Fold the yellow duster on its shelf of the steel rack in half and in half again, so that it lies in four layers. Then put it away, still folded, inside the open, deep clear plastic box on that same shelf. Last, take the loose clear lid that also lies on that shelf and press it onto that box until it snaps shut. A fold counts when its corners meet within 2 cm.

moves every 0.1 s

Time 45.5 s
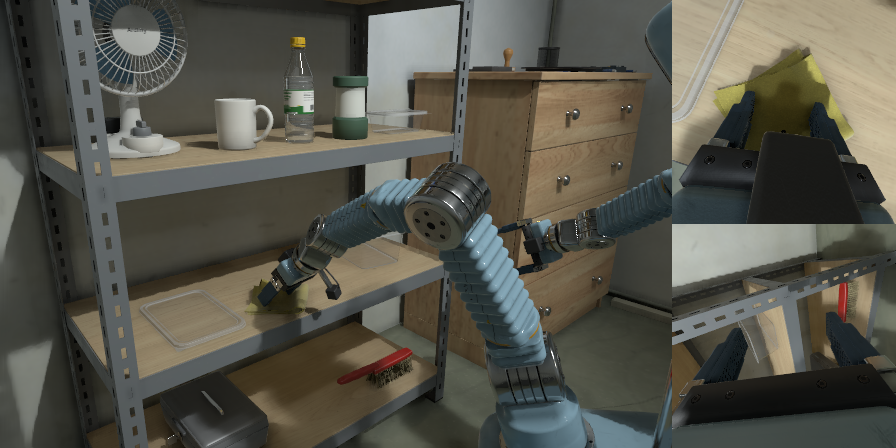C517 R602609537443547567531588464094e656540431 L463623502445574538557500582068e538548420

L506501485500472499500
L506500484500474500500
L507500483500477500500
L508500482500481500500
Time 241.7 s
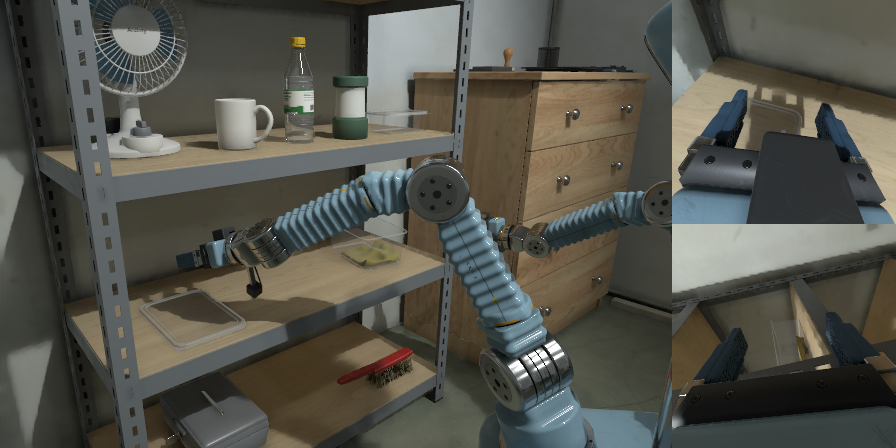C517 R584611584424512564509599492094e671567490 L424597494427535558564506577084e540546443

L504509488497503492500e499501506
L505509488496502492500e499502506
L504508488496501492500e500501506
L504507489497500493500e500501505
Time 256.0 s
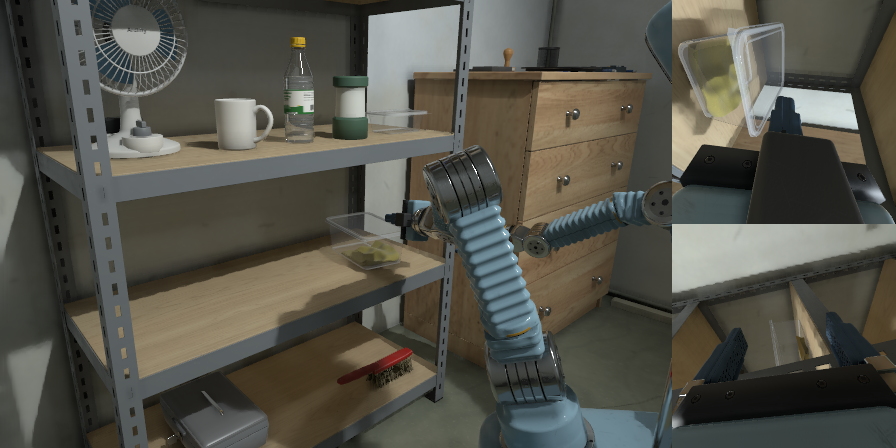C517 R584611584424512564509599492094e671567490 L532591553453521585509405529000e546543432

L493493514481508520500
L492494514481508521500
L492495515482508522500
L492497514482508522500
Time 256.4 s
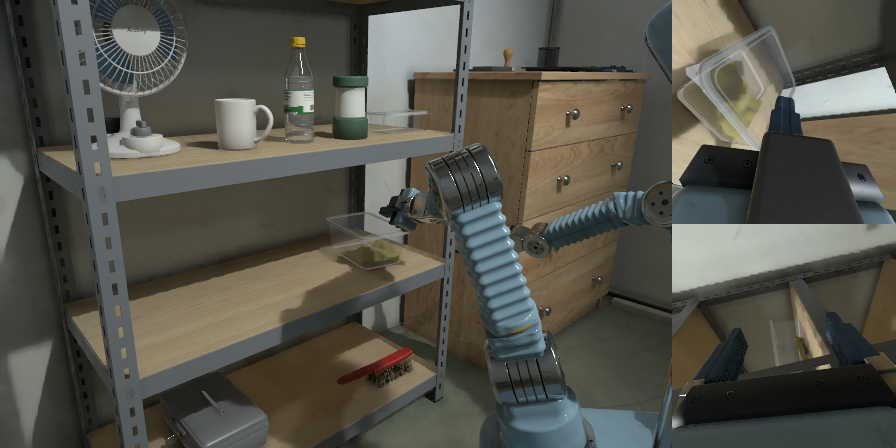C517 R584611584424512564509599492094e671567490 L528589559454531584540423550000e547542435

L491499515482509522500
L491499515483510522500
L491500515484510522500
L490502516484510522500
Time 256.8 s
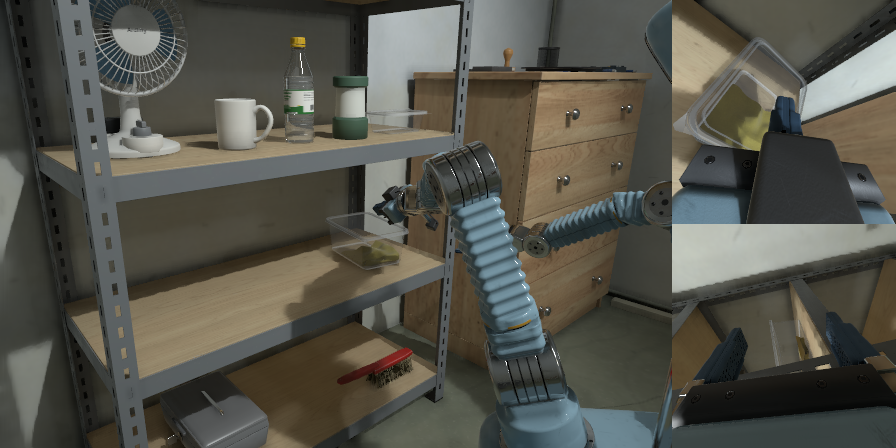C517 R584611584424512564509599492094e671567490 L524590565455537581566453558000e549542442

L490503516484511522500
L491504516484511521500
L491506516484510518500
L490511516485508512500
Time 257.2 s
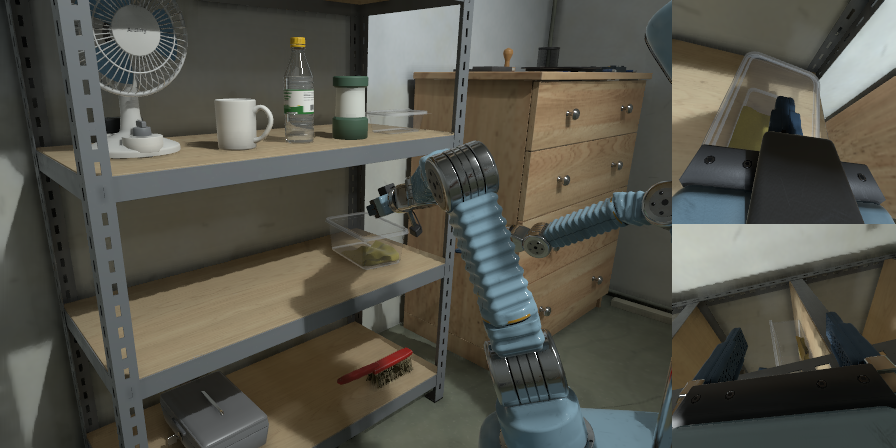C517 R584611584424512564509599492094e671567490 L520593573456542579584488554000e550543450

L491514515486506507500
L495510510491503503500
hold
hold
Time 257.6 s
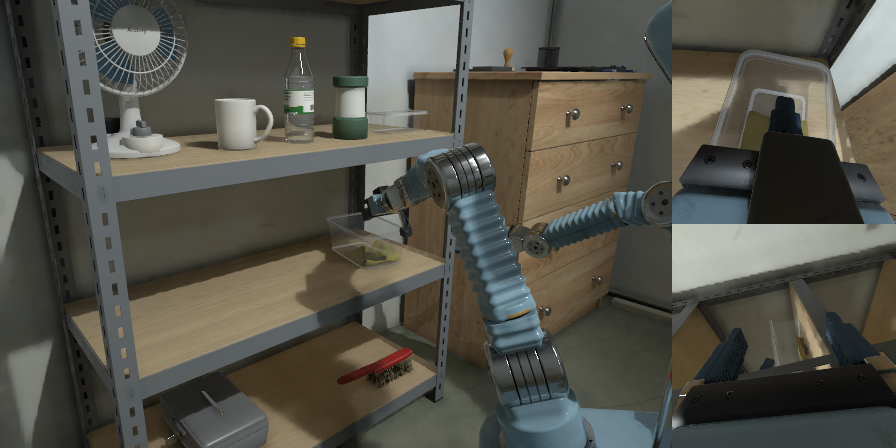C517 R584611584424512564509599492094e671567490 L517597577457550575587500550000e551544457

hold
hold
hold
L501500499
L501503499
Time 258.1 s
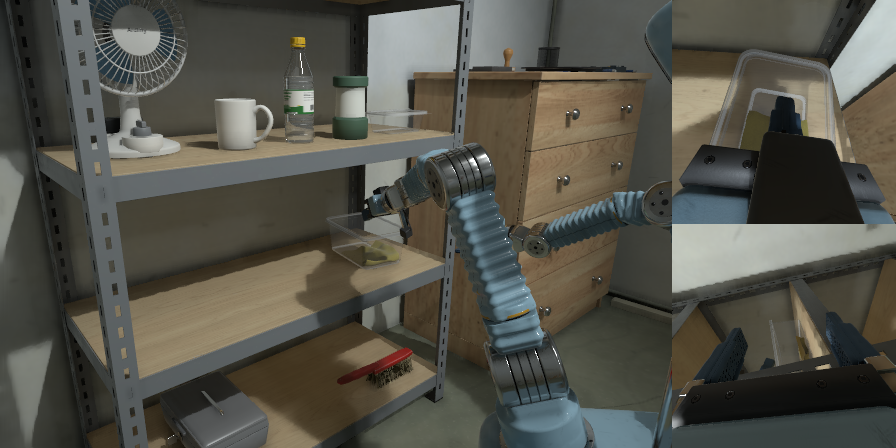C517 R584611584424512564509599492094e671567490 L518598577457550575587500550000e551544456

L500504499
L500504499500501500500
L501504499
L501504500
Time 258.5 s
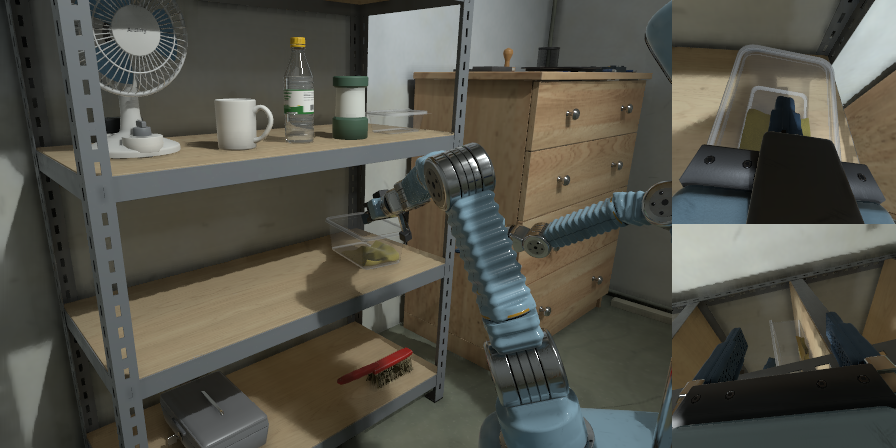C517 R584611584424512564509599492094e671567490 L518600577457550575587500549000e551545457

L501505500
L500507499
L500509499
L500511499
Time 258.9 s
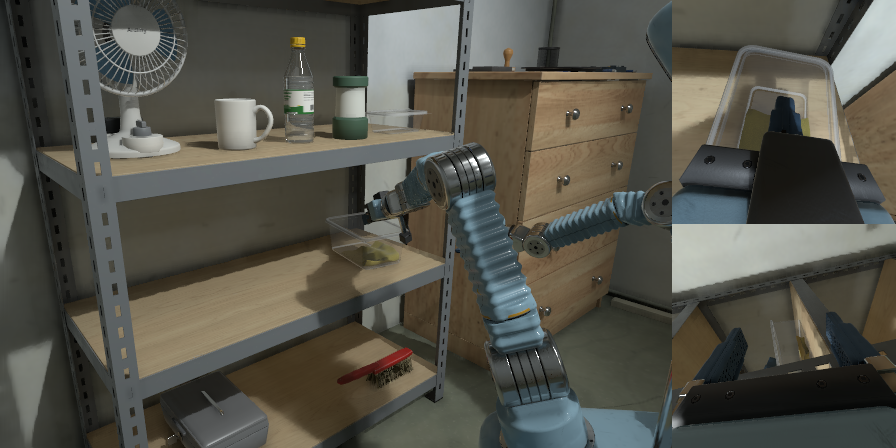C517 R584611584424512564509599492094e671567490 L518600577457549576587500549000e551545457

L500513499
L500515499
L500499500500500500500
L499499500498500499500
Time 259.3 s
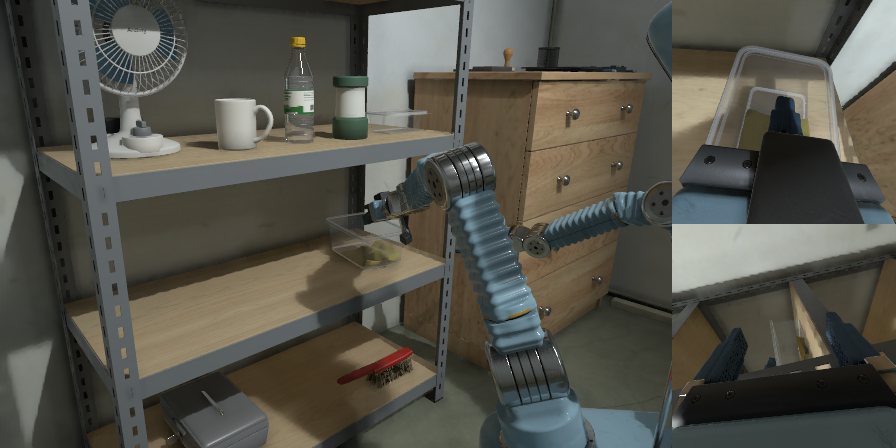C517 R584612585424512564509599492094e671567490 L518600577457547577587500549000e551545457

L499500500
hold
hold
hold
L500494499499500500500
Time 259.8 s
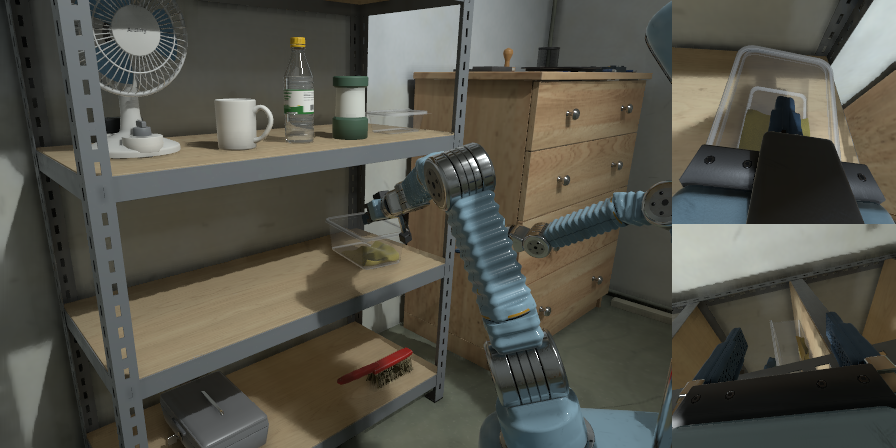C517 R584611584424512564509599492094e671567490 L518600577458549576587500549000e551545457

L501488497
L508481485502499502500
L517479470505499503540
L520480461504500502540
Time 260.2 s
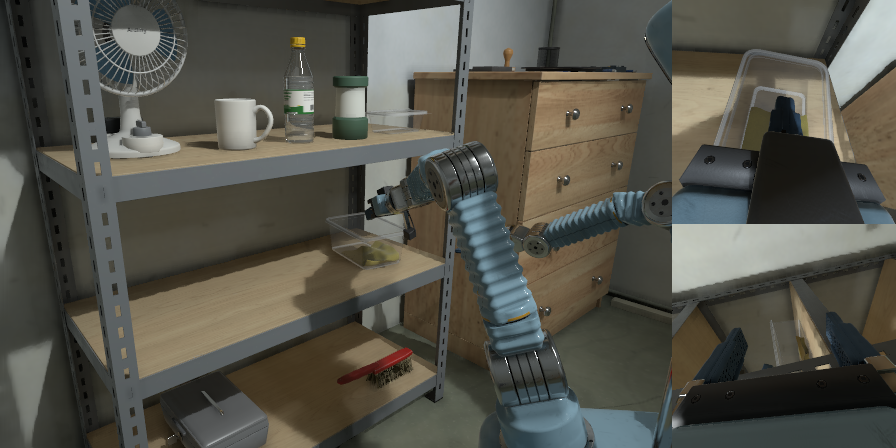C517 R584611584424512564509599492094e671567490 L521595571456546577587500549000e550543449

L519484458502500501540
L517489457499500500540
L517491455497499498540
L517492454495499497540
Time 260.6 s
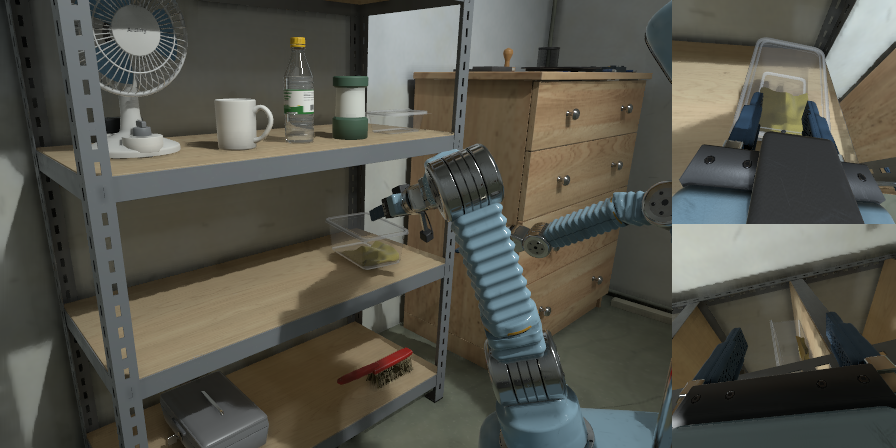C517 R584611584424512564509599492094e671567490 L528590553456546577587500550056e547542431

L515493457495500497538
L510496472496500498500
hold
L501499498499500500500
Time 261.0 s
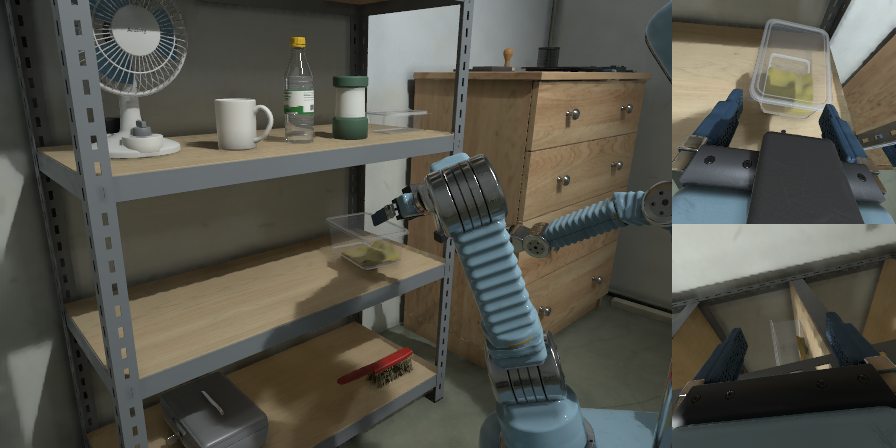C517 R584611584424512564509599492094e671567490 L532588542457551575587500550094e545544420

hold
hold
hold
hold
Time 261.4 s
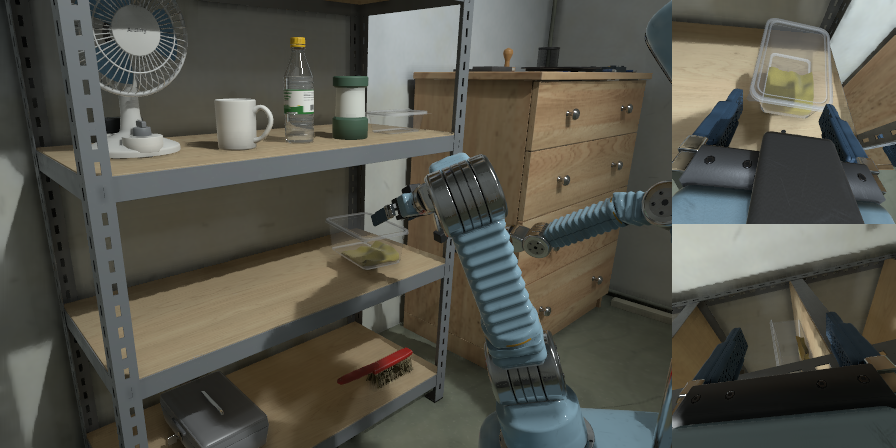C517 R584611584424512564509599492094e671567490 L532589542457551575587500550094e545544420

hold
hold
hold
hold
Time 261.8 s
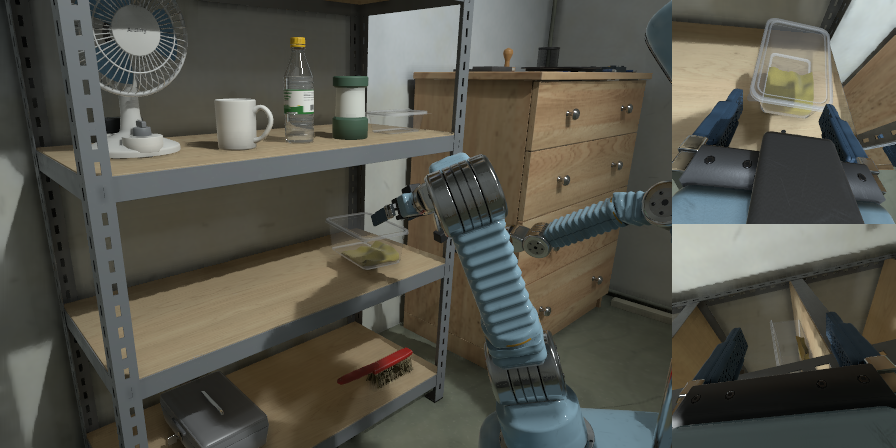C517 R584611584424512564509599492094e671567490 L532589542457551574587500550094e545544420

hold
hold
hold
hold
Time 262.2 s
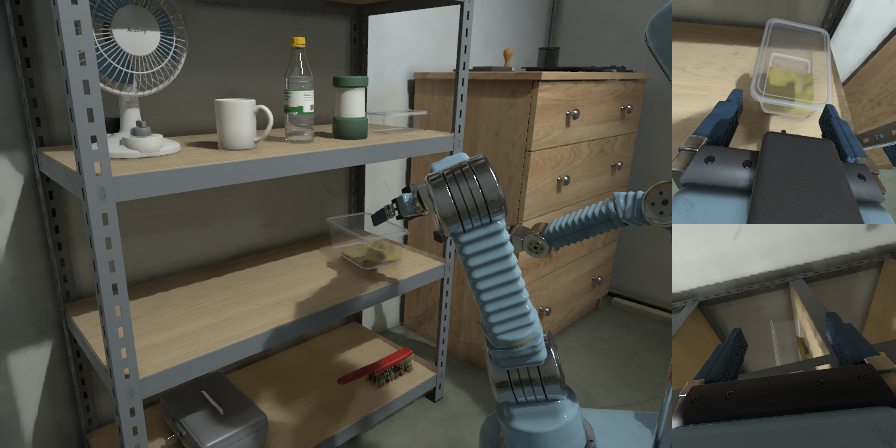C517 R584611584424512564509599492094e671567490 L532589542457551574587500550094e545544420

done
